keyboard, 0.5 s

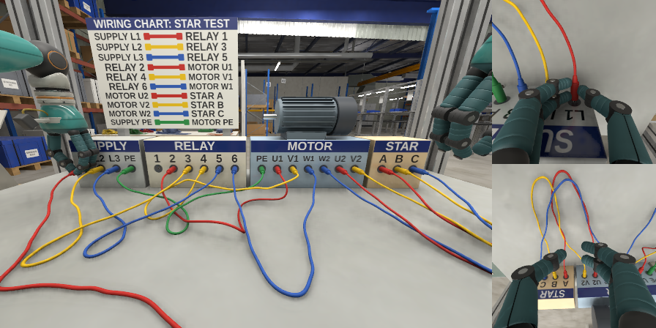R 311 35 242, 0 97 23, -100 0 1, 22, tips 0 -20 146, 12 19 147, -12 19 147. L -418 120 418, 1 100 4, -100 1 3, 7, tips 0 13 145, 12 -11 146, -12 -10 146. Base. Head 0 15. Camera 184, 0 26 97, 100 0 0

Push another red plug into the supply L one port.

L> a2 f3 s7 i4 z4 thumb 0 14 5 index 0 -11 4 middle 0 -12 5
